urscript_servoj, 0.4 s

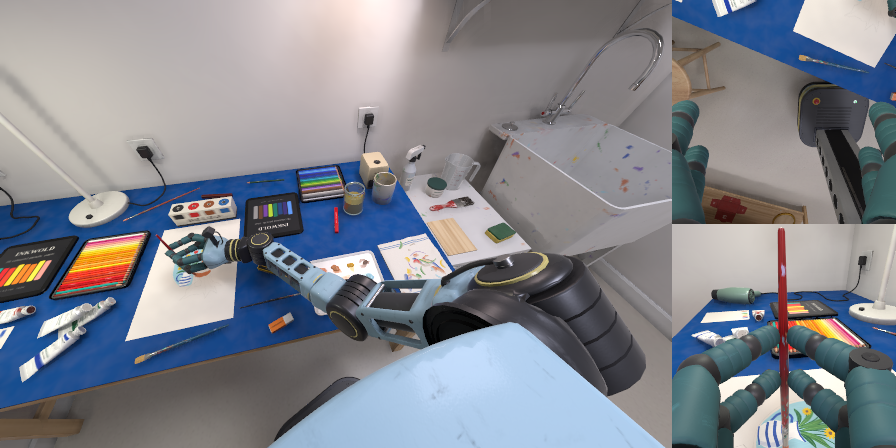R joints 30 -13 -12 50 94 -43 -12, 622 115 118, 50 87 0, 87 -50 0, 3, tips 19 -10 131, 19 10 131, -19 10 131, -19 -10 131. L joints 120 57 -90 87 106 -115 123, 465 329 404, 0 0 -100, 0 -100 0, 112, tips 19 66 131, 19 -66 131, -19 -66 131, -19 66 131. Torso joints 655. Base. Head -34 49. Camera 118 -42 613, 54 -37 -75, -56 -83 0
servoj([0.5261, -0.2226, -0.2152, 0.8738, 1.6390, -0.7499, -0.2025]) # right
rq_move(247) # right
set_thumb([0.019, -0.010, 0.131]) # right
set_index([0.019, 0.010, 0.131]) # right
set_middle([-0.019, 0.010, 0.131]) # right
set_ring([-0.019, -0.010, 0.131]) # right
servoj([2.0871, 0.9997, -1.5716, 1.5113, 1.8416, -2.0142, 2.1439]) # left
rq_move(0) # left
set_thumb([0.019, 0.066, 0.131]) # left
set_index([0.019, -0.066, 0.131]) # left
set_middle([-0.019, -0.066, 0.131]) # left
set_ring([-0.019, 0.066, 0.131]) # left
set_torso([0.655])
set_base([0.000, 0.000, 0.0000])
set_head([-0.5986, 0.8516])

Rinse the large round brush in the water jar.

servoj([0.5325, -0.2241, -0.2149, 0.8685, 1.6379, -0.7482, -0.2004]) # right
rq_move(255) # right
set_thumb([0.019, -0.008, 0.130]) # right
set_index([0.019, 0.005, 0.129]) # right
set_middle([-0.019, 0.006, 0.130]) # right
set_ring([-0.019, -0.006, 0.129]) # right
